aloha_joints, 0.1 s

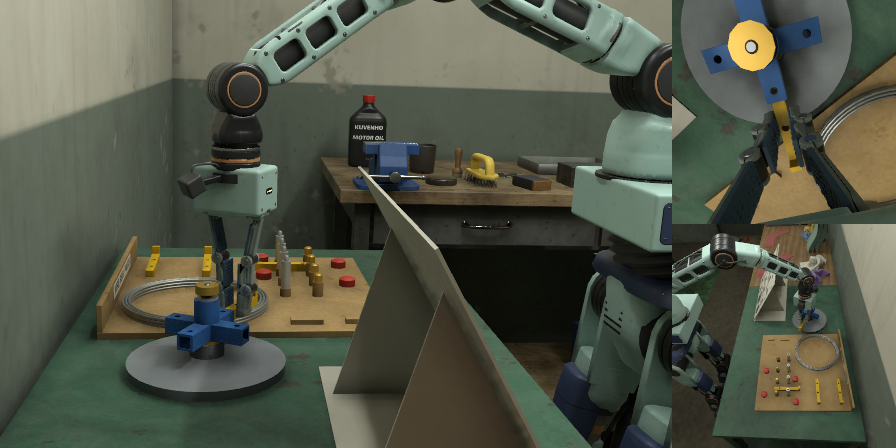R joints -3 61 13 66 -14 55 -46, 650 111 922, 0 0 -100, 90 -44 0, 13. Torso joints 455. Base. Camera 640 1147 1249, -11 -97 -21, -99 11 4
[-0.054, 1.057, 0.231, 1.158, -0.251, 0.959, -0.801, 0.10, 0.455, 0.000, 0.000, 0.000]

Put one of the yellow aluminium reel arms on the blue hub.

[-0.045, 1.069, 0.246, 1.136, -0.266, 0.967, -0.867, 0.05, 0.455, 0.000, 0.000, 0.000]
